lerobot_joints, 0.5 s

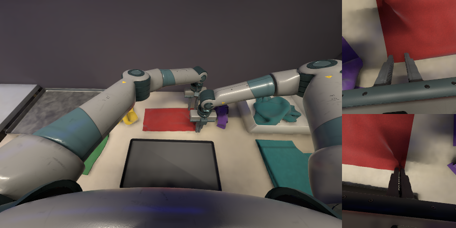R joints 84 33 -118 115 -105 65 -96, 472 -151 16, -7 0 -100, 3 -100 0, 3. L joints 74 -9 -98 50 86 -78 -118, 636 -127 14, -9 0 -100, -3 100 0, 30. Torso joints 769. Base. Camera 128 0 683, 56 2 -83, 3 -100 0
{"right_j1.pos": 83.9, "right_j2.pos": 32.9, "right_j3.pos": -117.7, "right_j4.pos": 114.9, "right_j5.pos": -105.1, "right_j6.pos": 64.9, "right_j7.pos": -95.9, "right_grip.pos": 2, "left_j1.pos": 73.9, "left_j2.pos": -8.7, "left_j3.pos": -98.3, "left_j4.pos": 50.2, "left_j5.pos": 85.8, "left_j6.pos": -77.9, "left_j7.pos": -118.3, "left_grip.pos": 23, "t1.pos": 769.4, "forward.pos": 0.0, "left.pos": 0.0, "turn_left.pos": 0.0}

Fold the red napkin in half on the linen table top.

{"right_j1.pos": 85.4, "right_j2.pos": 33.4, "right_j3.pos": -117.1, "right_j4.pos": 116.1, "right_j5.pos": -104.2, "right_j6.pos": 65.7, "right_j7.pos": -95.7, "right_grip.pos": 32, "left_j1.pos": 75.0, "left_j2.pos": -8.0, "left_j3.pos": -98.1, "left_j4.pos": 53.2, "left_j5.pos": 85.2, "left_j6.pos": -78.3, "left_j7.pos": -115.9, "left_grip.pos": 38, "t1.pos": 769.3, "forward.pos": -0.1, "left.pos": 0.0, "turn_left.pos": 0.0}
